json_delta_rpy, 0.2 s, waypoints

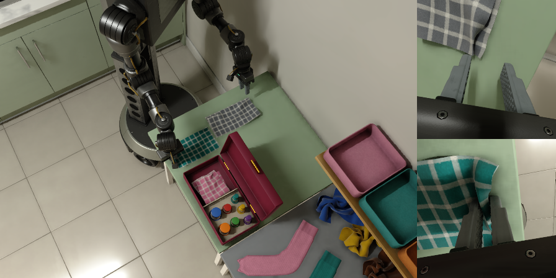R 315 -387 14, 4 8 -100, -51 -85 -9, 11. L 457 67 62, 26 -16 -95, -81 49 -31, 36. Base. Camera 714 -936 1753, -16 37 -91, 89 46 3

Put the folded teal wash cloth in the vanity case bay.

{"right": {"position": {"x": 1.0, "y": 1.7, "z": -0.1}, "rotation": {"roll": 0.3, "pitch": -0.1, "yaw": 0.0}, "grip": 0.07}, "left": {"position": {"x": 0.3, "y": 0.0, "z": -0.1}}}
